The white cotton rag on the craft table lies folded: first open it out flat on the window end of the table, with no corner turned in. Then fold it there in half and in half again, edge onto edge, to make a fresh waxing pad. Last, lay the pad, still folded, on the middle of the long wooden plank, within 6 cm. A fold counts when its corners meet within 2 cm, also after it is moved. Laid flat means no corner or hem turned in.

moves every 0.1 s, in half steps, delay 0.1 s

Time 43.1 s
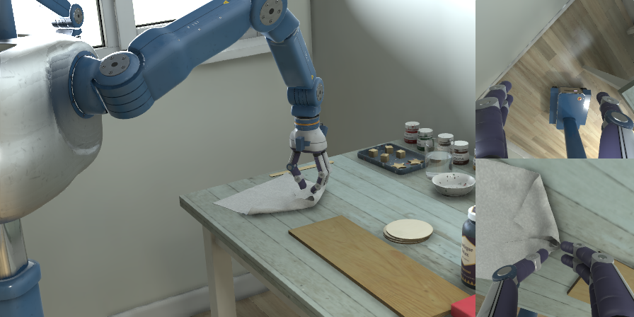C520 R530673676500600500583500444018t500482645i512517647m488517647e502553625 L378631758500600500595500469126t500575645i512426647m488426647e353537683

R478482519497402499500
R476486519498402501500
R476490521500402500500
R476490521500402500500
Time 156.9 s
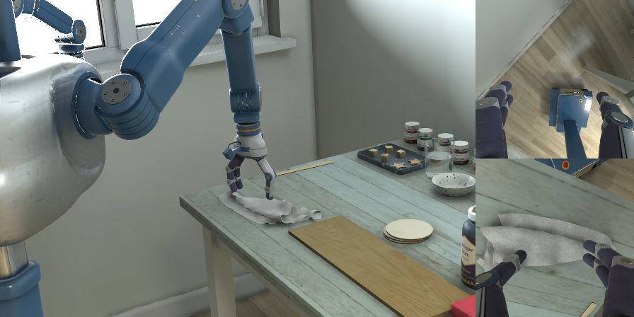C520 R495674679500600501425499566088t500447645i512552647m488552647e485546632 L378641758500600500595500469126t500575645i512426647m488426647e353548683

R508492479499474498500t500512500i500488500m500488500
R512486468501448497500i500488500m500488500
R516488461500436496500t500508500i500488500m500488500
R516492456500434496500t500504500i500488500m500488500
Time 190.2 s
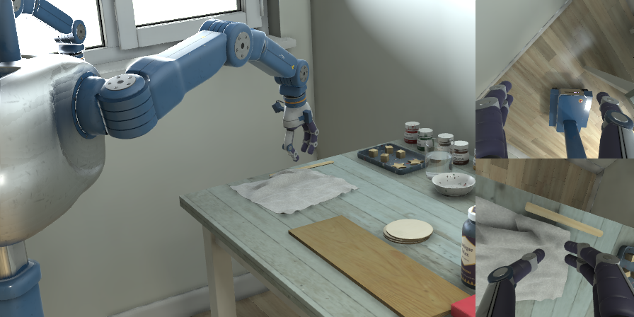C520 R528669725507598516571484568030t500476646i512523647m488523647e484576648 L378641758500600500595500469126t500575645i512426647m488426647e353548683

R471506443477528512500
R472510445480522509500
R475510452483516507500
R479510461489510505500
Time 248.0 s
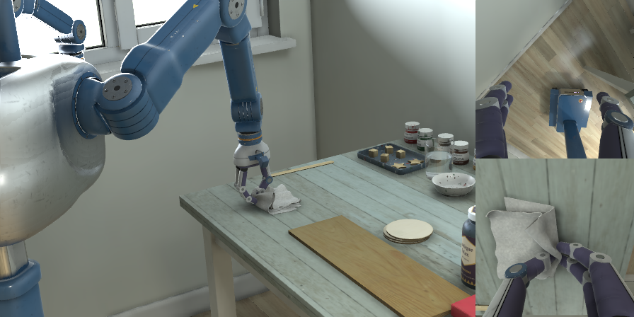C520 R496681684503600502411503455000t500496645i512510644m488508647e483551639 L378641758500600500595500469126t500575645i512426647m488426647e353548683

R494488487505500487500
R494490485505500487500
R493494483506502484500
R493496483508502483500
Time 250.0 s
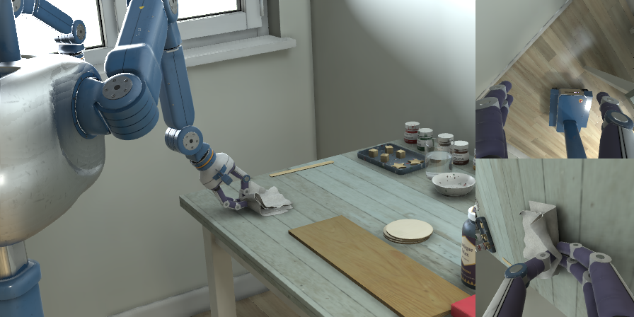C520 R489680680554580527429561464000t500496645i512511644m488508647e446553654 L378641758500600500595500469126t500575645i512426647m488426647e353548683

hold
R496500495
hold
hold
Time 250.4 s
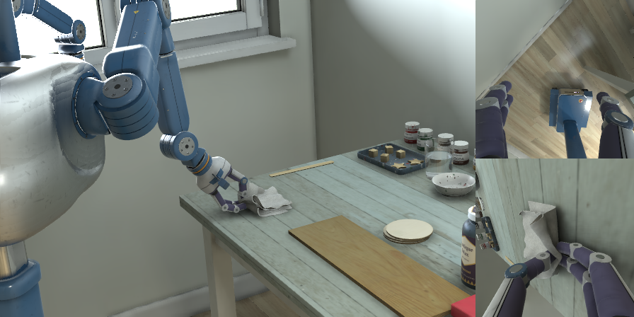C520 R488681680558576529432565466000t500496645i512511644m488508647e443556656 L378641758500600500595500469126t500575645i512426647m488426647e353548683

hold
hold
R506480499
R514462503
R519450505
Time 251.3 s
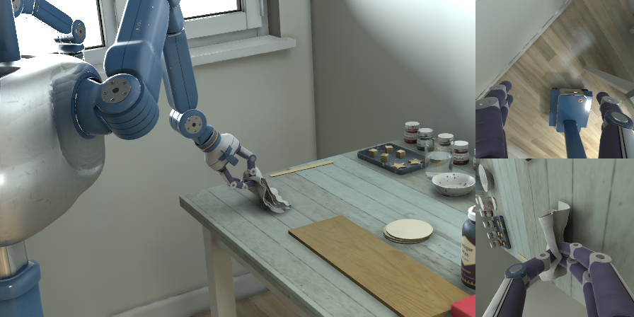C520 R495667683557577529432564466000t500496645i512511644m488508647e450544648 L378641758500600500595500469126t500575645i512426647m488426647e353548683

R553442521
R559452525
R564460527
R572472530
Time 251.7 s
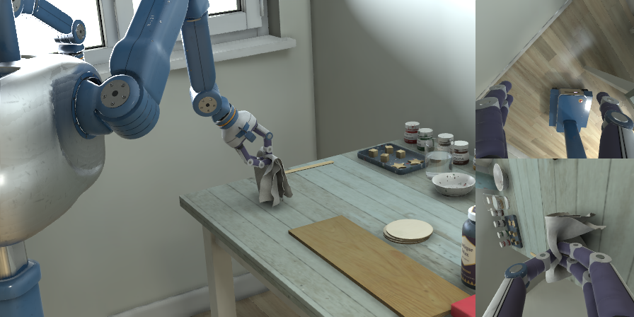C520 R507656689557577529431564466000t500496645i512511644m488508647e464536637 L378641758500600500595500469126t500575645i512426647m488426647e353548683

R577482532
R576488530
R576490530
R574490529
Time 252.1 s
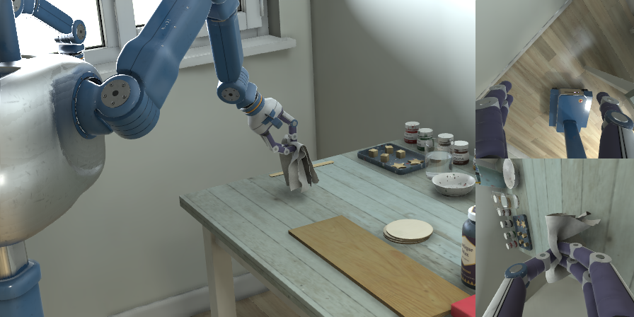C520 R523652697557577529431564466000t500496645i512511644m488508647e478538631 L378641758500600500595500469126t500575645i512426647m488426647e353548683

R573490527
R562490523499500498500
R549492518
R527494506
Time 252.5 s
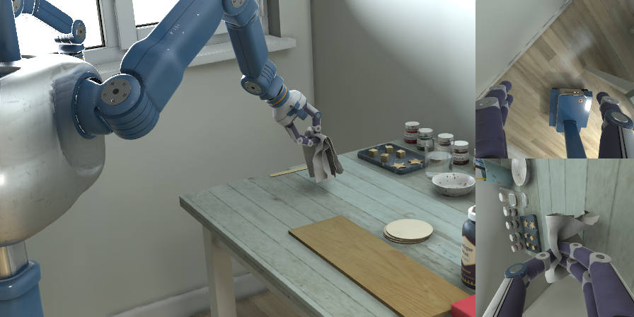C520 R537651704557577529431564465000t500496645i512511644m488508647e485544630 L378641758500600500595500469126t500575645i512426647m488426647e353548683

hold
R499498492
hold
hold
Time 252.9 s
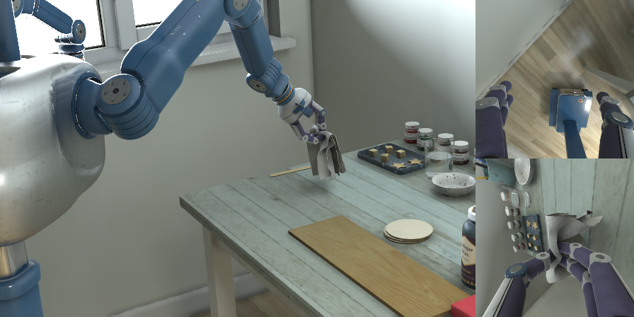C520 R540650706557577529432564465000t500496645i512511644m488508647e486546631 L378641758500600500595500469126t500575645i512426647m488426647e353548683

hold
hold
hold
hold
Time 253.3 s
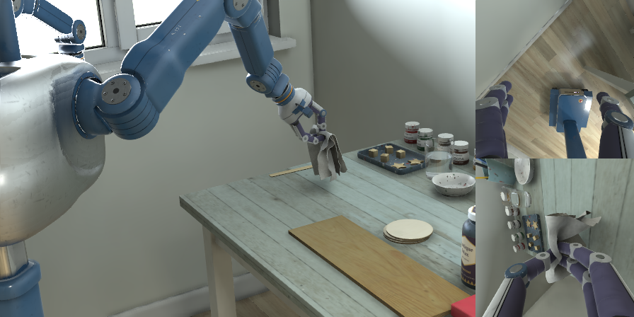C520 R540650706557577529432564465000t500496645i512511644m488508647e486546631 L378641758500600500595500469126t500575645i512426647m488426647e353548683

hold
hold
hold
hold
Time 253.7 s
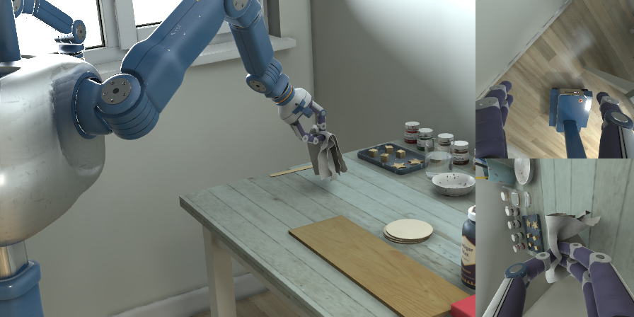C520 R540650706557577529432564465000t500496645i512511644m488508647e486546631 L378641758500600500595500469126t500575645i512426647m488426647e353548683

hold
hold
hold
hold
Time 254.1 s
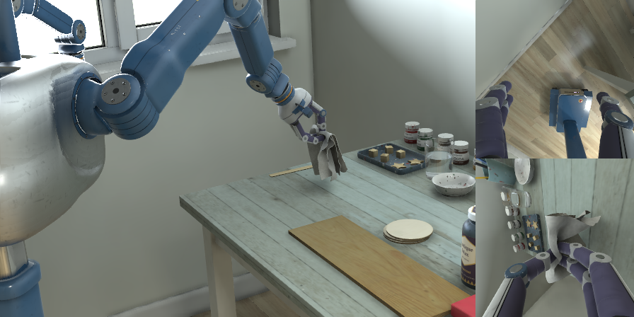C520 R540650706557577529432564465000t500496645i512511644m488508647e486546631 L378641758500600500595500469126t500575645i512426647m488426647e353548683

hold
hold
hold
hold
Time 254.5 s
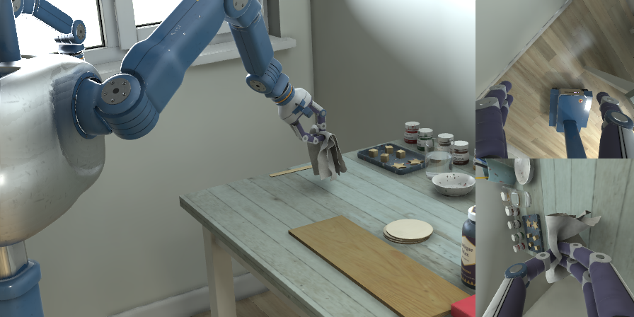C520 R540650706557577529432564465000t500496645i512511644m488508647e486546631 L378641758500600500595500469126t500575645i512426647m488426647e353548683

hold
hold
hold
R500518489
R498536490
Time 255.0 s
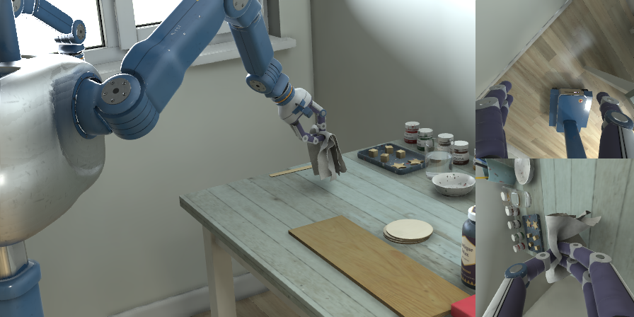C520 R540650706557577529432564465000t500496645i512511644m488508647e486546631 L378641758500600500595500469126t500575645i512426647m488426647e353548683

R490544487
R479542481
R464532472
R453520468
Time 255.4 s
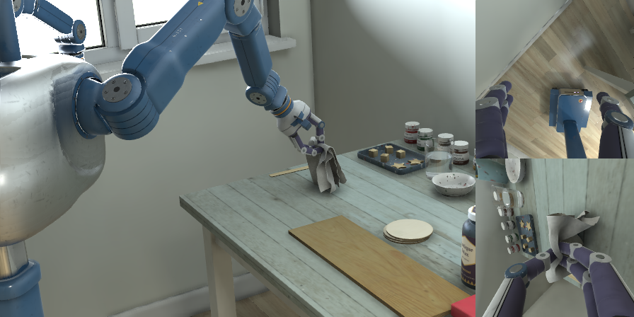C520 R539658705557577529432564465000t500496645i512511644m488508647e486550634 L378641758500600500595500469126t500575645i512426647m488426647e353548683

R449514468
R449512468
R452512469
R449512468
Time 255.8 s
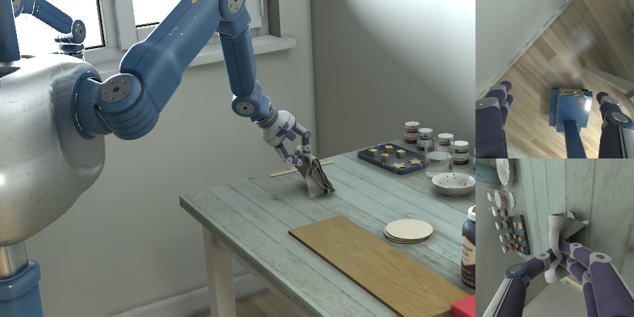C520 R528662700558576529432565466000t500496645i512511644m488508647e482548636 L378641758500600500595500469126t500575645i512426647m488426647e353548683

R449512468
R450512470
R452510471
R459508472
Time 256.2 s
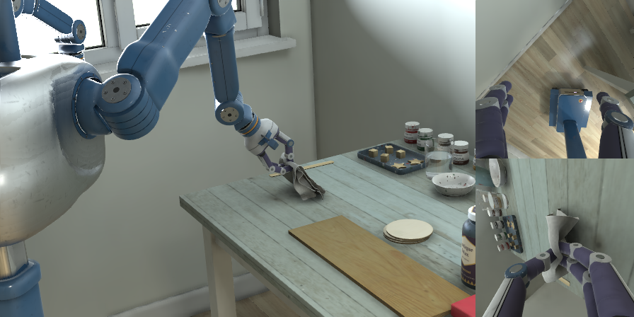C520 R518665695558576529432565466000t500496645i512511644m488508647e476546639 L378641758500600500595500469126t500575645i512426647m488426647e353548683

R474506481
hold
hold
hold
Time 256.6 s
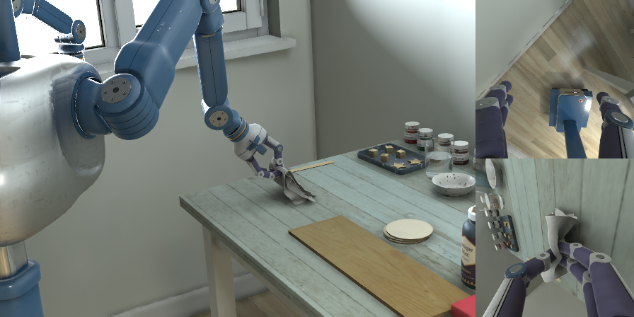C520 R511666691558576529432565466000t500496645i512511644m488508647e471545642 L378641758500600500595500469126t500575645i512426647m488426647e353548683

hold
R485506487
R469516479
R458524473
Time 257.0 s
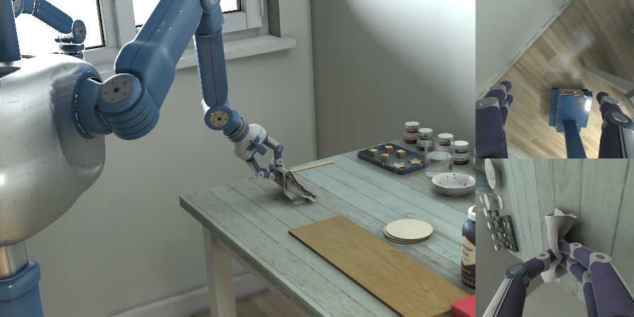C520 R511666691557576529432564466000t500496645i512511644m488508647e470545642 L378641758500600500595500469126t500575645i512426647m488426647e353548683

R453526472
R453528472502500499500
R456528473
R458526474
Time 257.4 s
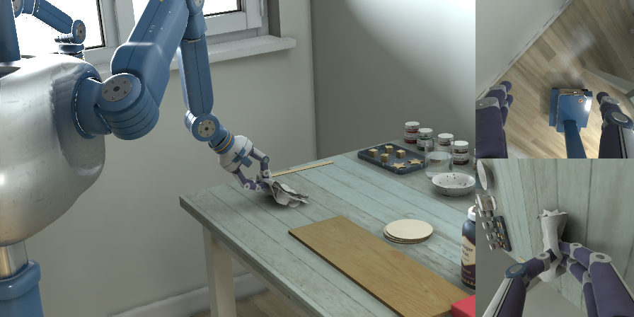C520 R501672686558576529432565466000t500496645i512511644m488508647e460548648 L378641758500600500595500469126t500575645i512426647m488426647e353548683

R462522477
R465520480
R467520479
R469522479
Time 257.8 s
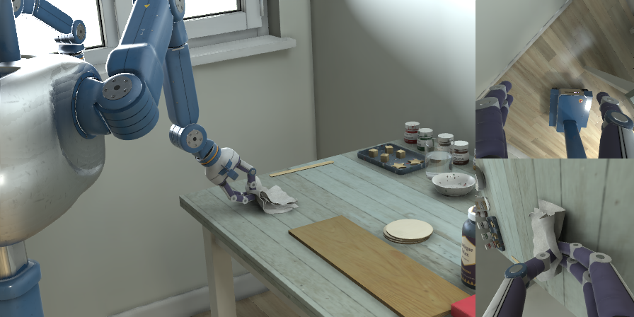C520 R494677683558576530432565466000t500496645i512511644m488508647e450552653 L378641758500600500595500469126t500575645i512426647m488426647e353548683

R472518482
R482510488
R492502492
hold
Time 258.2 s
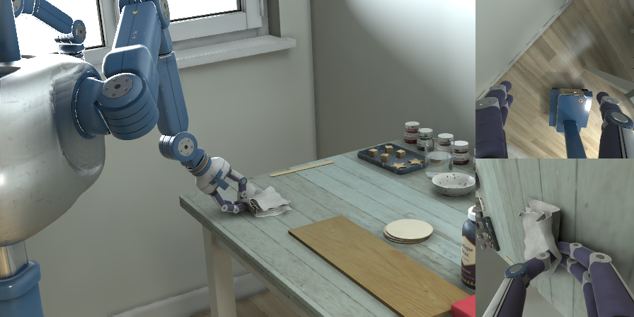C520 R488682679558576530432565466000t500496645i512511644m488508647e442556656 L378641758500600500595500469126t500575645i512426647m488426647e353548683

hold
R498498496
hold
hold
R501482497
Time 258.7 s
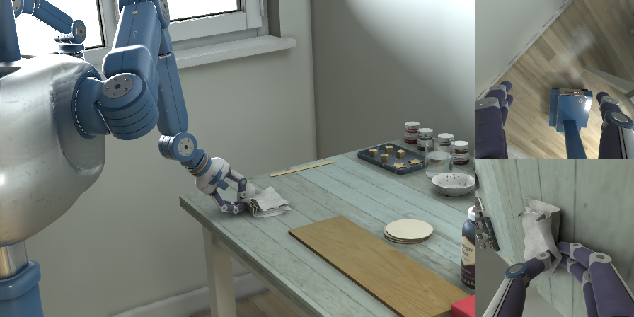C520 R488682679558576529432565466000t500496645i512511644m488508647e442556656 L378641758500600500595500469126t500575645i512426647m488426647e353548683

R506466499
R509454500
R510448502
R509448500
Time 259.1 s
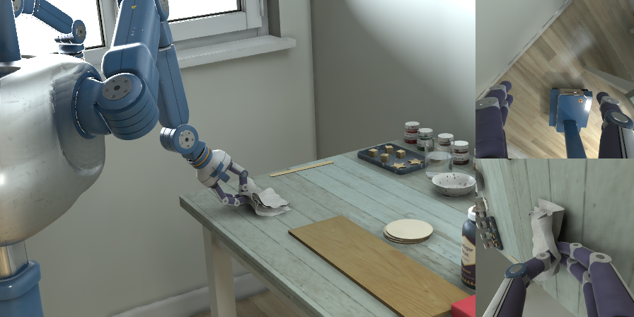C520 R489676680558576529432565466000t500496645i512511644m488508647e442551653 L378641758500600500595500469126t500575645i512426647m488426647e353548683

R506450499
R506450499
R503452497
R501454497
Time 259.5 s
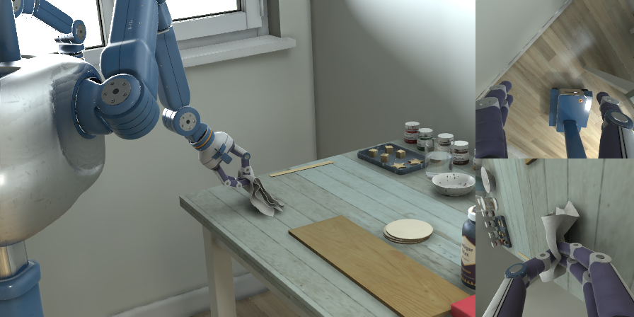C520 R491665681558576530432565466000t500496645i512511644m488508647e442541647 L378641758500600500595500469126t500575645i512426647m488426647e353548683

R501454497
R501456497
R501462497
R500478496
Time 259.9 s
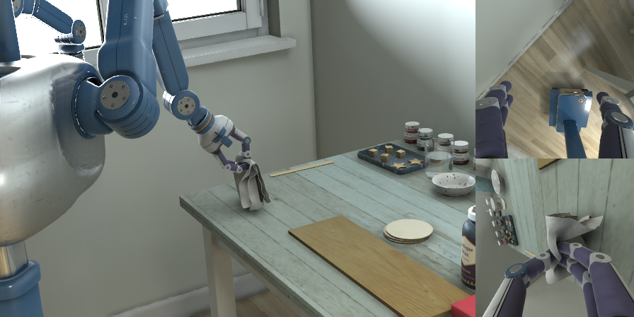C520 R492655681558576529432565466000t500496645i512511644m488508647e440533640 L378641758500600500595500469126t500575645i512426647m488426647e353548683

hold
hold
hold
hold
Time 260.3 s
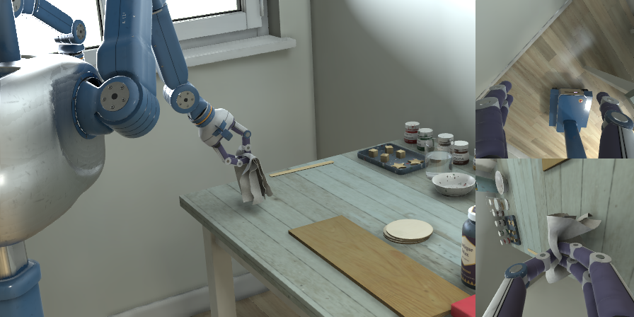C520 R492652681558576529432565466000t500496645i512511644m488508647e440531638 L378641758500600500595500469126t500575645i512426647m488426647e353548683

hold
hold
hold
hold
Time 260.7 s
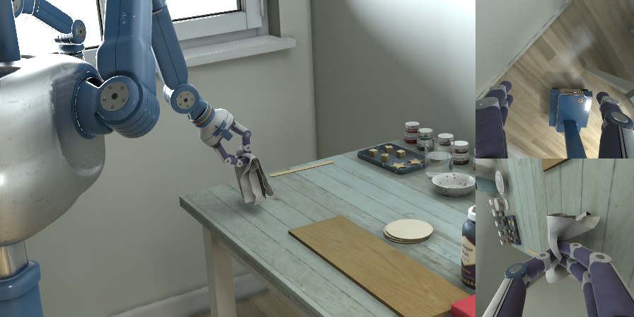C520 R492652681558576529432565466000t500496645i512511644m488508647e440531638 L378641758500600500595500469126t500575645i512426647m488426647e353548683

hold
hold
hold
hold
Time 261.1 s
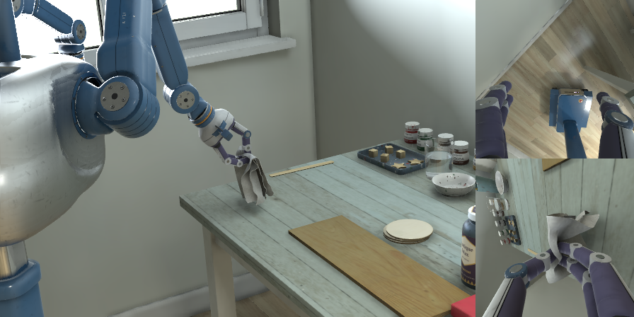C520 R492652681558576529432565466000t500496645i512511644m488508647e440531638 L378641758500600500595500469126t500575645i512426647m488426647e353548683

hold
hold
hold
hold
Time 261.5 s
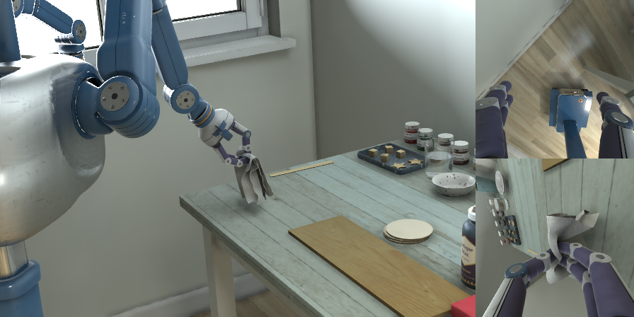C520 R492652681558576529432565466000t500496645i512511644m488508647e440531638 L378641758500600500595500469126t500575645i512426647m488426647e353548683

hold
hold
hold
hold
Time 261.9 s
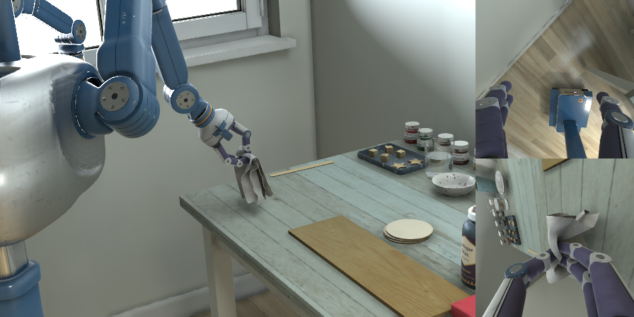C520 R492652681558576529432565466000t500496645i512511644m488508647e440531638 L378641758500600500595500469126t500575645i512426647m488426647e353548683

hold
hold
hold
hold
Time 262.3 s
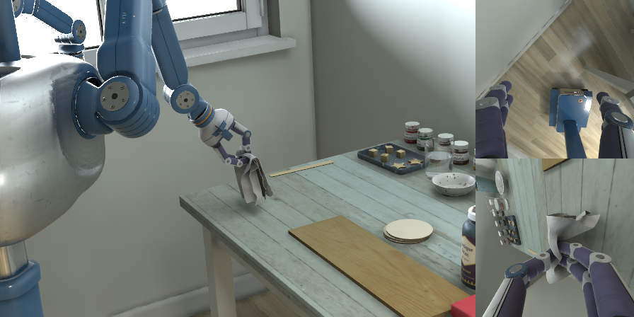C520 R492652681558576529432565466000t500496645i512511644m488508647e440531638 L378641758500600500595500469126t500575645i512426647m488426647e353548683

hold
hold
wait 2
R518498505499500503500
R543498518496500506500
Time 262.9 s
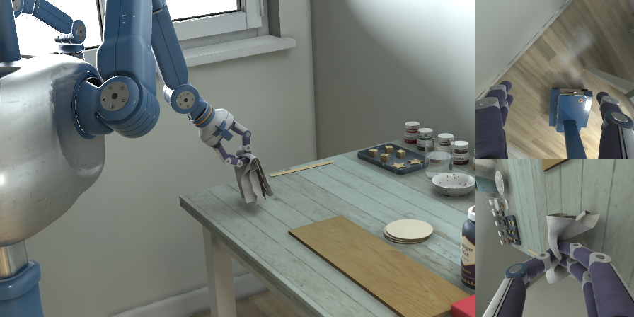C520 R492652681558576529432565466000t500496645i512511644m488508647e440531638 L378641758500600500595500469126t500575645i512426647m488426647e353548683

R568500527494500511500
R583500531493500514500
R583498531492500517500
R572498525490500517500
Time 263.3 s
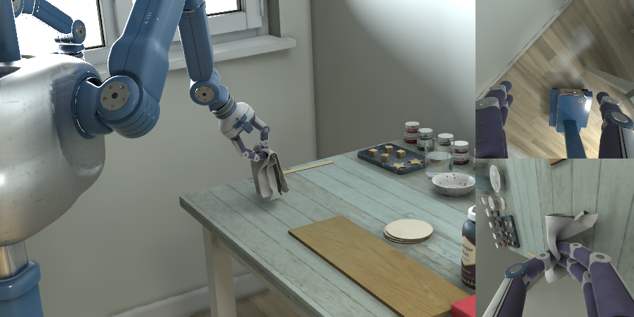C520 R503652687553581527428559464000t500496645i512511644m488508647e466532631 L378641758500600500595500469126t500575645i512426647m488426647e353548683

R565498524488500518500
R559498525489500520500
R558498523489500520500
R557498521489498520500
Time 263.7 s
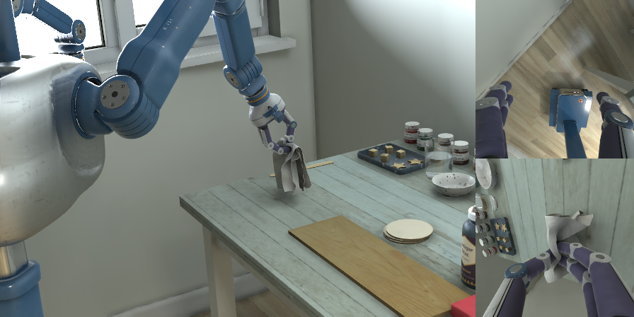C520 R520652695539590519419543460000t500496645i512511644m488508647e482538627 L378641758500600500595500469126t500575645i512426647m488426647e353548683

R555498522489498520500
R555498522491500519500
R550502520491500519500
R547510517491500519500
